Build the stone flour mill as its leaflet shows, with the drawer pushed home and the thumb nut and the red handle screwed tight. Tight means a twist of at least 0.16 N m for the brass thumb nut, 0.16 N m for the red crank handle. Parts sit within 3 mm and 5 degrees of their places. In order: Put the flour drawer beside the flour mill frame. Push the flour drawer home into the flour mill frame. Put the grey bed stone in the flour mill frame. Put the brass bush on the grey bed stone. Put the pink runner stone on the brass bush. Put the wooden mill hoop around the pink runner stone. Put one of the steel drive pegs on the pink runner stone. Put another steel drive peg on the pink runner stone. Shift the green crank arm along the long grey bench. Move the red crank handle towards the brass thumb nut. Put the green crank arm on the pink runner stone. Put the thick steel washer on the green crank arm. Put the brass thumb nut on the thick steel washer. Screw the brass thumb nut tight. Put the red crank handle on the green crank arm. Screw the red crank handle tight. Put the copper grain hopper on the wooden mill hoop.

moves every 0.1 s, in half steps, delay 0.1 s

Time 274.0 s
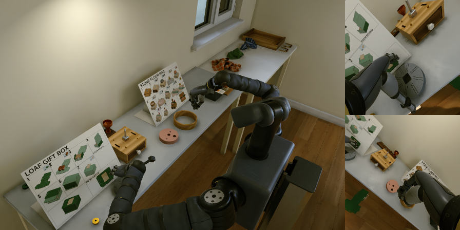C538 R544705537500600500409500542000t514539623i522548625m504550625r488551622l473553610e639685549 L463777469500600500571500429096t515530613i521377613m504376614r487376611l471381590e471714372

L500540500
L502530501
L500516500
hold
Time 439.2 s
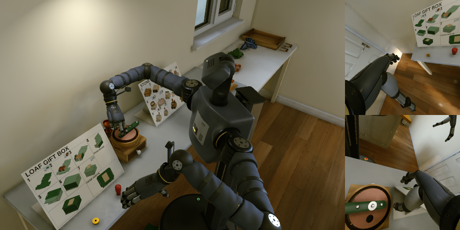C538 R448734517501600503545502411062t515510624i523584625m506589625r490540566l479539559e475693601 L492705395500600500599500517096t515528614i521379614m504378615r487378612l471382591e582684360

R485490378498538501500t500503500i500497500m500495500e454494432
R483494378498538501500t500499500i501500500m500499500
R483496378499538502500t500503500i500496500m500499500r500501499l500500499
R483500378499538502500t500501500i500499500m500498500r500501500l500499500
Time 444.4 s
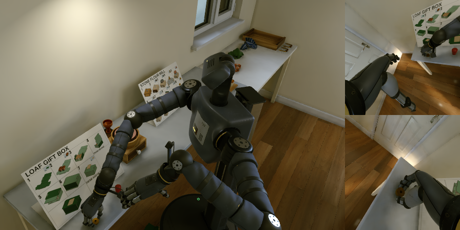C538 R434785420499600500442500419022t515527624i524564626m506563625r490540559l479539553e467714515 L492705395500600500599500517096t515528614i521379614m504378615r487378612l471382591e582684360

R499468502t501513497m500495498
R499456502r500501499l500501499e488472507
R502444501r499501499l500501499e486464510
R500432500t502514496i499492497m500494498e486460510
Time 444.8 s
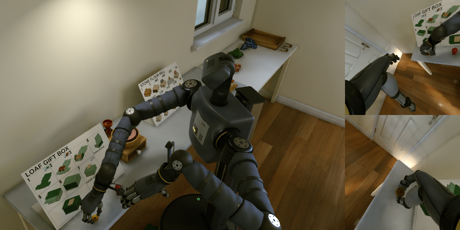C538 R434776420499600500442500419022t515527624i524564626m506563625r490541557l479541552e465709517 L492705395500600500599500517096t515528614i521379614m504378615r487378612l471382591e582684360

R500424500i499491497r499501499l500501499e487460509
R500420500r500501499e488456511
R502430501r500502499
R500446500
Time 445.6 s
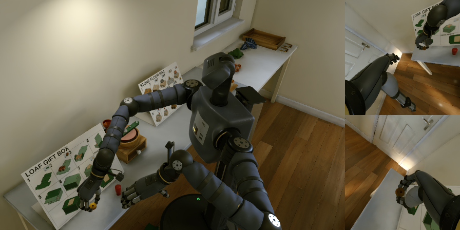C538 R434756420499600500442500419021t515527624i524564625m506563625r490543556l478542551e462698519 L492705395500600500599500517096t515528614i521379614m504378615r487378612l471382591e582684360

hold
B495500498
B483500492
B468500485
B458501480
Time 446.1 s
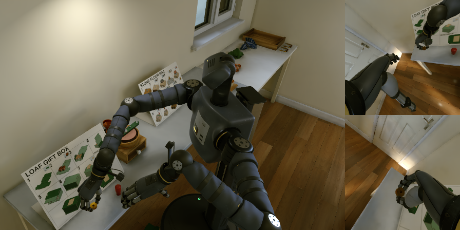C538 R435757422500600501441500419021t515527624i524564625m506563625r490543556l478542551e465698521 L493705396500600500599500516096t515528614i521379614m504378615r487378612l471382591e583684361

B457501479
B465501484
B480500492
B494500492
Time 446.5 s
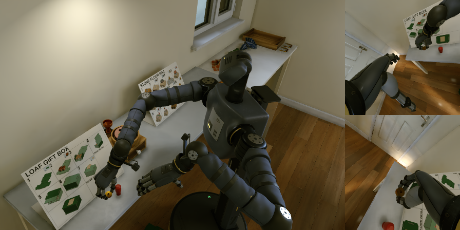C538 R449755436499600500437499423021t515527624i524564625m506563625r490543556l478542551e482698533 L506704408499600500599501511096t515528614i521379614m504378615r487378612l471382591e591684366

B501500480
B501500465
R500498508 L500498508 B500500460
R503494509 B500500471
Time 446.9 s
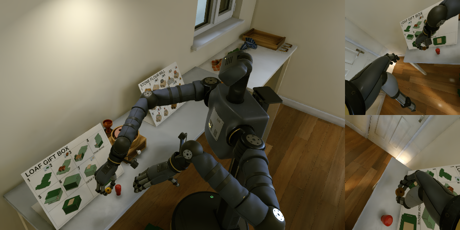C538 R444757446500600501431500427021t515527624i524564625m506563625r490543556l478542551e486698543 L498705413500600500600500503096t515528614i521379614m504378615r487378612l471382591e580684367

hold
R502500492 L502502492
hold
hold
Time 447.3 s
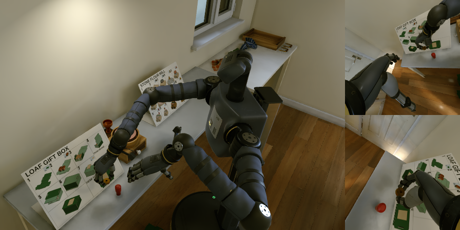C538 R442756453499600500429500430021t515527624i524564625m506563625r490543556l478542551e487698546 L495705418500600500600500500096t515528614i521379614m504378615r487378612l471382591e577684368

hold
hold
hold
hold
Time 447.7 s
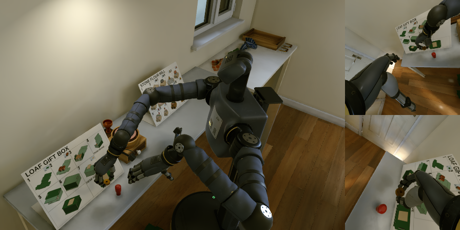C538 R443756453499600500429500430021t515527624i524564625m506563625r490543556l478542551e486698545 L495705418500600500600500500096t515528614i521379614m504378615r487378612l471382591e578684367

hold
Rt503514497
R501498504
R501486517500484500500
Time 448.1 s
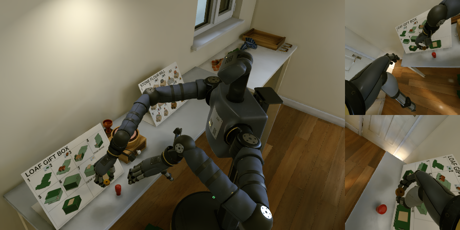C538 R443756452499600501429500430021t516527624i524564625m506563625r490543556l478542551e486698545 L496705417500600500600500500096t515528614i521379614m504378615r487378612l471382591e578684367

R503472537500464500500
R505458558500446500500
R507452571500434500500
R506450577498428499500
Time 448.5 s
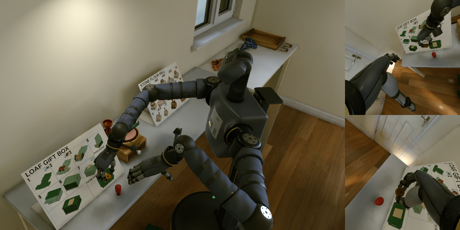C538 R444751459499600501447500415021t517527624i524564625m506562625r490543556l478542551e485697554 L495705417500600500600500500096t515528614i521379614m504378615r487378612l471382591e578684367

R508454578501426498500t501515496
R509458580501426498500
R510464583501426498500
R509474586501426498500e502496521
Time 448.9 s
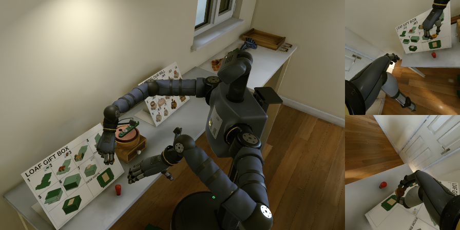C538 R445740478498600500503500400021t516527624i524564625m506562625r490543556l478542551e485698568 L495705417500600500600500500096t515528614i521379614m504378615r487378612l471382591e578684367

R509482588501424498500e502492513
R510488591501426498500
R510496591501428498500
R510502591502432499500
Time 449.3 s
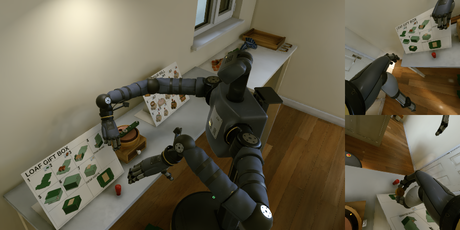C538 R447737494498600499549500413021t516527624i524564625m506562625r490543556l478542551e486697571 L495705417500600500600500500096t515528614i521379614m504378615r487378612l471382591e578684367

R509508593502434499500
R509512599502436499500
R512516604502436499500e503494526
R513518608502438499500t500515496e507482540
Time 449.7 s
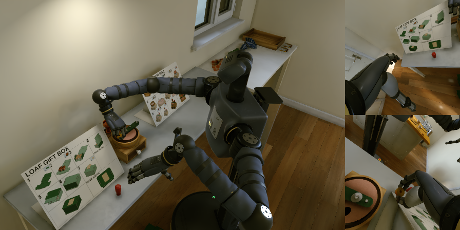C538 R449738513498600498584500446021t516527624i524564625m506562625r490543556l478542551e486698574 L495705417500600500600500500096t515528614i521379614m504378615r487378612l471382591e578684367

R511520608502440499500e506468542
R510518589502452499500e507468538
R508514563502468499500e503474524
R505508533502482499500
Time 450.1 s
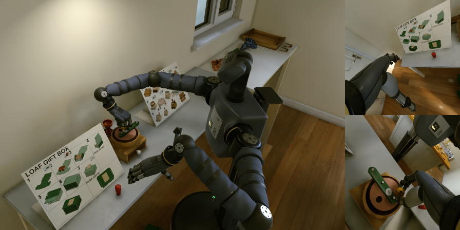C538 R452742535499600498599501484021t516527624i524564625m506562625r490543556l478542551e488693583 L496705417500600500600500500096t515528614i521379614m504378615r487378612l471382591e577684367

R500502513
hold
hold
hold
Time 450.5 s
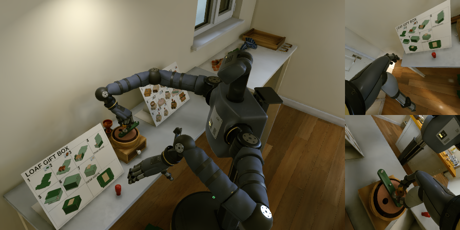C538 R452743539500600499600500492021t515527624i524564625m506562625r490543556l478542551e488691584 L495705417500600500600500500096t515528614i521379614m504378615r487378612l471382591e578684367

R501506498502502499500
R501514498504502499500e498494493
R501518498e496490493
R498514499502500501500
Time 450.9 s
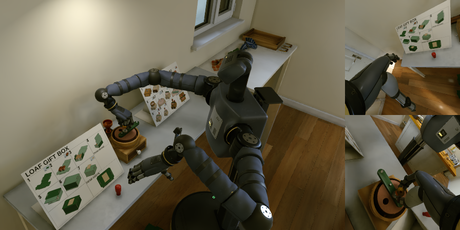C538 R452745539500600501600500491021t515527624i524564625m506562625r490543556l478542551e488690583 L496705417500600500600500500096t515528614i521379614m504378615r487378612l471382591e577684367

R500512500
R500512500
hold
hold
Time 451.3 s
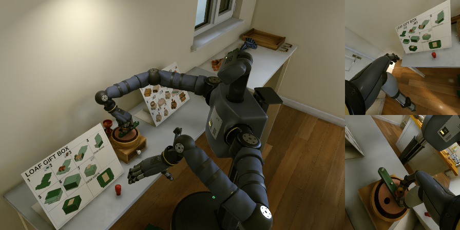C538 R452747539500600502600500491021t515527624i524564625m506562625r490543556l478542551e488691582 L496705417500600500600500500096t515528614i521379614m504378615r487378612l471382591e577684367

hold
R501502502
R499506502500504500500
R499506502500522500500
R499504502502544501500
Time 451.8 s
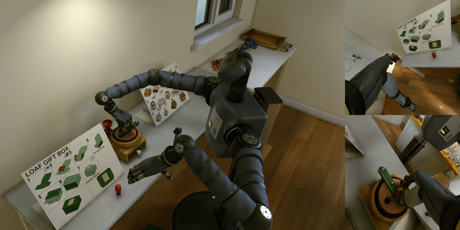C538 R452748538500600502599500489021t515527624i524564625m506563625r490543556l478542551e488692583 L496705417500600500600500500096t515528614i521379614m504378615r487378612l471382591e577684367

R499504502500570500500e518502551
R499504502500592500500t504515496
R499504502500602500500
R499504504500606500500e547502592
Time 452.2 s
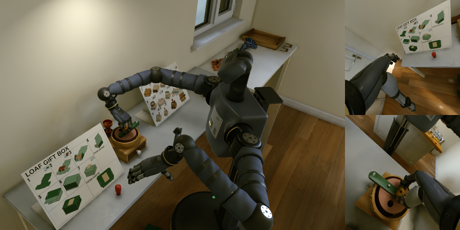C538 R452748538501600502579501438021t514527624i524563625m506563625r490543556l478542551e493692597 L496705417500600500600500500096t515528614i521379614m504378615r487378612l471382591e578683367

R499504504500606500500
R499504504500606500500e556490584
R501504504499606502500
R501504504498602501500e554476563 Le500500500
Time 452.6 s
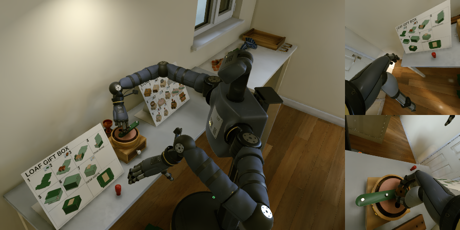C538 R451748538502600502524502403021t515527624i524564625m506563625r490543556l478542551e501691610 L496705417500600500600500500096t515528614i521379614m504378615r487378612l471382591e578684367

R501504502498592499500
R501504502498580499500e529466528
R501504502500574500500
R502504501500570500500
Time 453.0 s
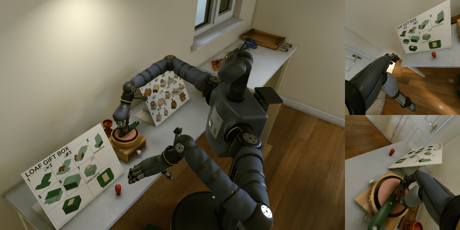C538 R451748539502600500458501409021t515527624i524564625m506563625r490543556l478542551e510685620 L496705417500600500600500500096t515528614i521379614m504378615r487378612l471382591e578684367

R504504501500570500500e506500506
R504504501500572500500
R502504501500578500500
R502504501500584500500
